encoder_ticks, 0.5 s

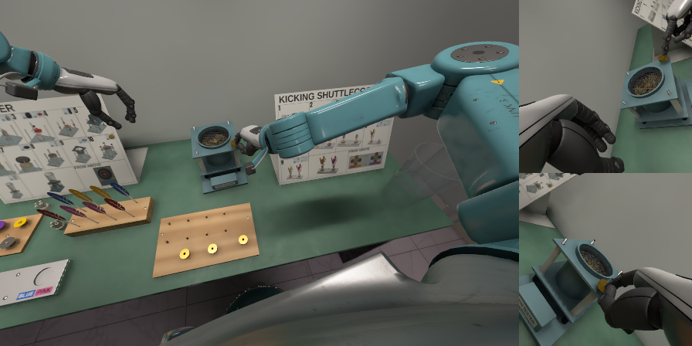R joints 105 42 -109 128 34 -69 90, 498 -114 151, 18 4 -98, 96 20 18, 0, tips 33 78 94, 28 110 121, 6 40 64. L joints 84 29 -44 69 76 -85 -24, 634 189 253, 0 0 -100, -59 80 0, 19, tips 15 -30 125, 21 -64 126, 4 -64 125. Torso joints 264. Base. Head -19 53. Camera 155 -24 531, 57 -20 -80, -33 -95 0
3239,2530,810,3508,2435,1266,3075,0,33,78,94,28,110,121,6,40,64,2999,2380,1549,2829,2915,1083,1773,19,15,-30,125,21,-64,126,4,-64,125,264,0,0,2048,1832,2649

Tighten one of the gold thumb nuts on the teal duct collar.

3235,2517,812,3503,2438,1262,3077,0,33,78,94,29,106,123,6,40,65,2999,2379,1549,2827,2915,1083,1772,19,15,-30,125,21,-65,126,4,-64,125,264,0,0,2048,1834,2648
